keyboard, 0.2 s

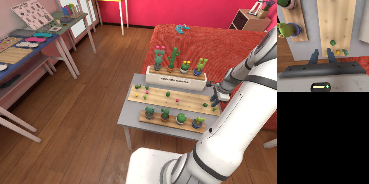R 466 627 434, 0 100 0, 20 0 98, 30. Base. Camera 752, 0 77 64, 100 0 0

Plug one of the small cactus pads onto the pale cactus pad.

> d36 f10 w8
